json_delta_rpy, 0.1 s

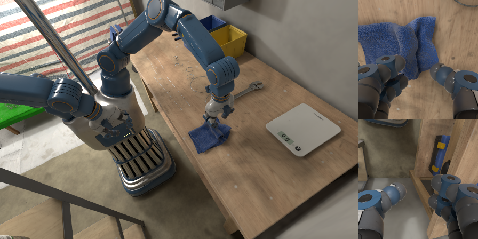R 371 79 146, 0 30 -95, -10 95 30, 30, tips 0 -27 116, 15 25 117, -15 25 117. L 507 426 95, 0 -1 -100, 0 100 -1, 29, tips 0 27 116, 15 -25 118, -15 -25 117. Camera 825 170 642, -58 18 -80, 47 87 -14

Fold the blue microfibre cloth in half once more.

{"left": {"position": {"x": -0.5, "y": 8.3, "z": 2.0}}}
